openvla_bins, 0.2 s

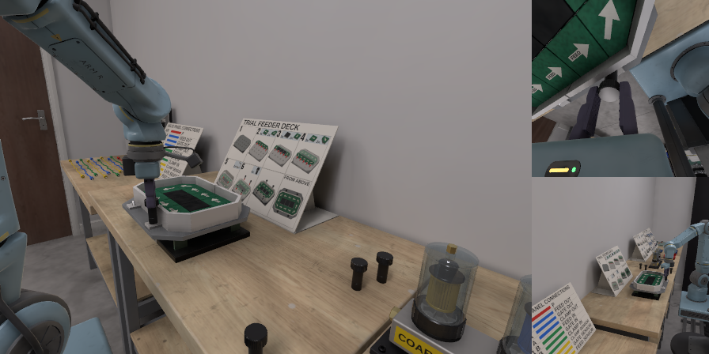R -236 49 563, -2 97 25, 33 24 -91, 26. Base. Camera 315, 2 -97 -26

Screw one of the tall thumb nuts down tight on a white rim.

124 128 128 127 198 146 0 128 128 128
